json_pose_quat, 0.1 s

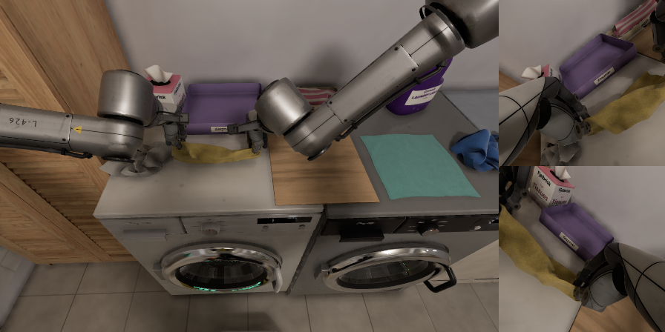R 588 -15 97, 0 1 -100, 98 19 0, 0, tips 18 48 132, 25 60 135, 6 59 134, -11 57 131. L 585 184 116, 0 0 -100, -100 2 0, 0, tips 18 -46 133, 25 -61 135, 6 -59 134, -11 -56 132. Base. Head 0 49. Camera 135 1 547, 66 0 -76, 0 -100 0
{"right": {"position": [0.588, -0.015, 0.097], "rotation": [0.002, -0.635, -0.773, -0.004], "gripper": 0.000, "thumb": [0.018, 0.048, 0.132], "index": [0.025, 0.060, 0.135], "middle": [0.006, 0.059, 0.134], "ring": [-0.011, 0.057, 0.131]}, "left": {"position": [0.585, 0.184, 0.116], "rotation": [0.001, 0.699, -0.715, -0.002], "gripper": 0.000, "thumb": [0.018, -0.046, 0.133], "index": [0.025, -0.061, 0.135], "middle": [0.006, -0.059, 0.134], "ring": [-0.011, -0.056, 0.132]}, "base": [0.000, 0.000, 0.000], "head": [0.000, 0.851]}

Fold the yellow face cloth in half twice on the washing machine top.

{"right": {"position": [0.583, -0.015, 0.135], "rotation": [0.000, -0.664, -0.747, -0.001], "thumb": [0.019, 0.059, 0.127], "index": [0.023, 0.051, 0.132], "middle": [0.006, 0.056, 0.133]}, "left": {"position": [0.580, 0.189, 0.148], "rotation": [0.001, 0.685, -0.729, -0.002], "thumb": [0.019, -0.060, 0.127], "index": [0.023, -0.049, 0.131], "middle": [0.006, -0.055, 0.133]}}
